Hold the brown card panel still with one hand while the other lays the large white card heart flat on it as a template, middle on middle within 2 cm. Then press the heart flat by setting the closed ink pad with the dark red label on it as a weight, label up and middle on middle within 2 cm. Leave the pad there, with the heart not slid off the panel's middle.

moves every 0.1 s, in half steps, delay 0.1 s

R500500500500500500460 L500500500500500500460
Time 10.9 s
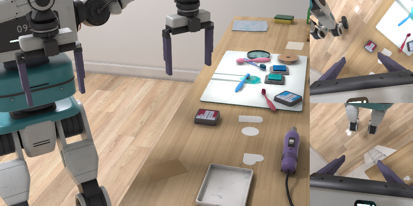C527 R428625512501600501590499544128e359572486 L520633568499600500590501544128e508569644

R518518498504504489460 L508522498500500500460
R549546498508510470460 L520558498498500498460
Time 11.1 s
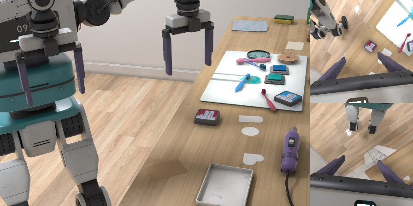C527 R428625512502600501590497544128e359572486 L520633568499600500590501544127e508569644

R571568495511514455500 L529584494495498497460
R581574495514518448460 L535594491495498497477
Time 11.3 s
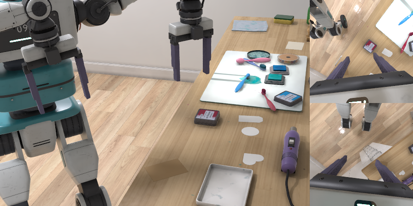C527 R435631512516599504590484539103e357577484 L523641568499600499590501544088e509572644

R576566494512516450460 L537582482495498497500
R564556495509514457460 L539560469495498497500
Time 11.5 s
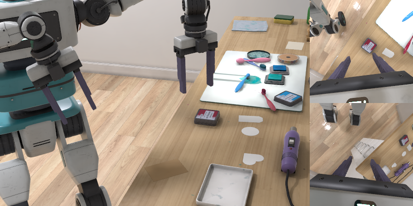C527 R444640511535593507588465532063e352585481 L527652567500600498589501545078e511576644

R554548497508512461460 L537546464
R553546497509512463467 L539540461497498496500e519652465
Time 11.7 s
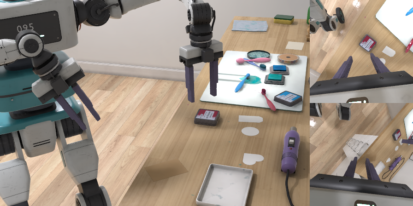C527 R450645511549587508583451526023e349593480 L531657563501600496589501545071e513583642

R554548495511512463500 L541534453495496497500e509644445
R556548494510512461500 L539524441495498497500
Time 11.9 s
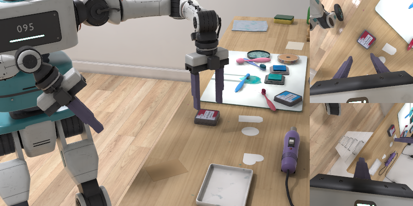C527 R456650510560579509577439521000e346600480 L535662559502600494589501546071e516600638

R562554493509514457500 L543520432497498495500
R572562493512516450500 L550516418497498495500
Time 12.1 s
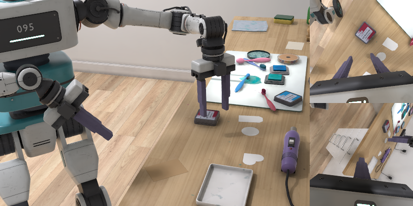C527 R463656509572569508568428515000e344609481 L540664552502600493588501547071e516613630

R578568494512516450500 L554514407495498495500
R577568496510514459500 L556514405495498495500
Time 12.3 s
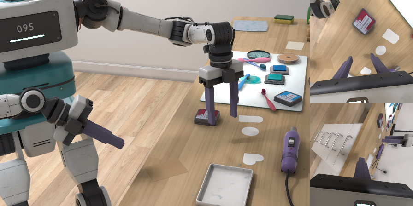C527 R471663509584554507554416507000e342621484 L545666542503600492588501548071e516619620

R565560499504510473500 L558514406493498495500
R551550500501504487500 L558516406492498493500
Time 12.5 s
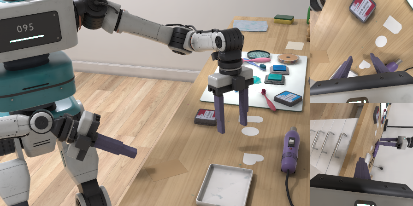C527 R479671509590543505542410502000e344635490 L551668532504599490588501548071e516622608

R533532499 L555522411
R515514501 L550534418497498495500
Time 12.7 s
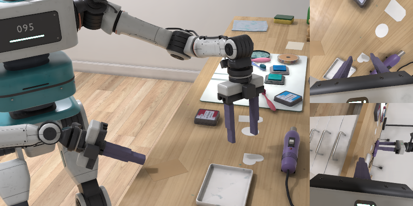C527 R484675509592539504539408502000e347640495 L557670522505599488587501549071e515622597

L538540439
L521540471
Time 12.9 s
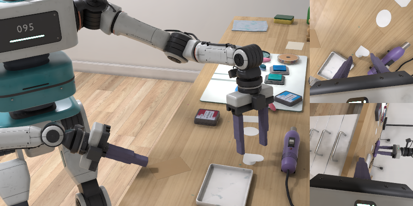C527 R485676509592540504539408502000e349641496 L562675514506599488587501549071e513620585

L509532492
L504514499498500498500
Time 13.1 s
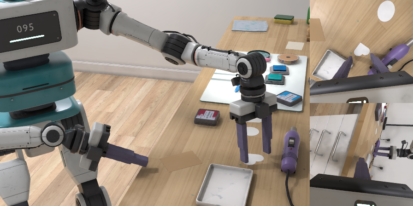C527 R485676509592540504539408502000e349641496 L563679512507599488587500549071e511619580

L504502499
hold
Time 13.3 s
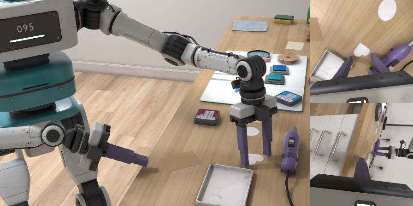C527 R485676509592540504539408502000e349641496 L563680511507599487587500549071e511620580

hold
R517502515 L501500506
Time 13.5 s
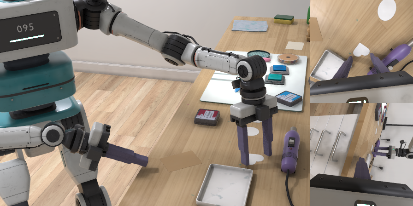C527 R485676509592540504540408502000e349641496 L564680511507599487587500549071e511620580

R537504531 L502502510
R547504537 L504510507
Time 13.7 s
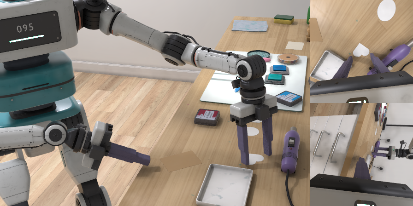C527 R488676511592539504539408502000e351642497 L564680512507599487587500549071e511620581

R546504535 L503514504
R539504531 L500518500
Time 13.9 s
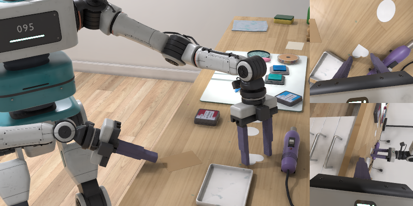C527 R493677515592540504540408502000e356644500 L564681513507599487587500549071e511621581

R532504526 L500520500
R518510517
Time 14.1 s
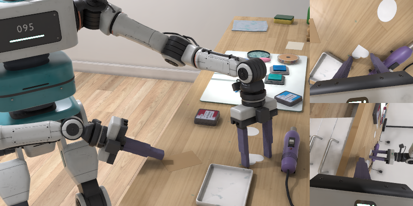C527 R497677518592539504539408502000e361645503 L564683513507599487587500549071e511621581

R507520505 L500516500500498500495
R502524500
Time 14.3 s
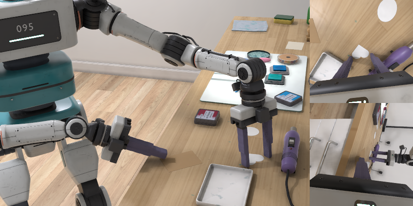C527 R498679520592540504539408502000e363646505 L564683513507599486587501549071e511621581

R500522500
L500512500502500500505
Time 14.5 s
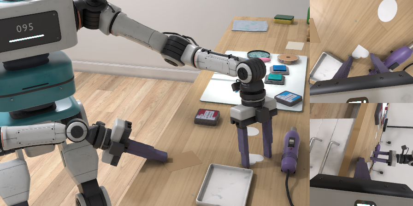C527 R498681520592539504539408502000e363647506 L564683513507599486587501550071e511621582

L500508500
L500502500
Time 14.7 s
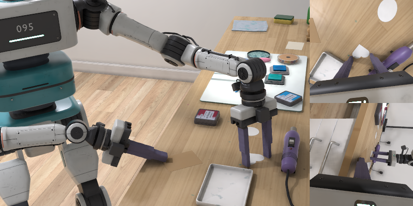C527 R498681520592539504539408502000e363647506 L564683513507599486587500550067e511621581

L500494502
L502486500
